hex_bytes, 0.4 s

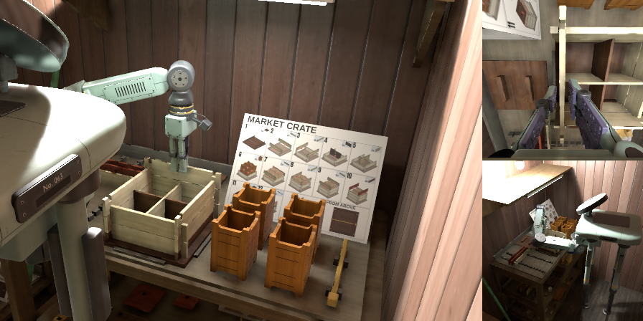R -137 488 1043, 1 100 0, -34 1 -94, 21. Base. Camera 663, 2 41 91, 100 -6 0

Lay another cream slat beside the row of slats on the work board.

7FD7FF86F800800800D23800800800
